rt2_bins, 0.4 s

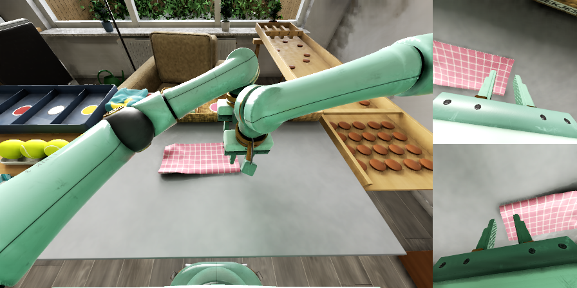R 450 -70 835, 11 4 -99, -7 100 4, 35. L 552 -57 835, -12 3 -99, 5 -100 -4, 35. Base. Head 0 52. Camera 217 0 1205, 62 0 -78, 0 -100 0

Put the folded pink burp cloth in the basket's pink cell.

0 128 129 127 128 128 127 174 128 126 127 128 128 128 174 128 128 128 128 128
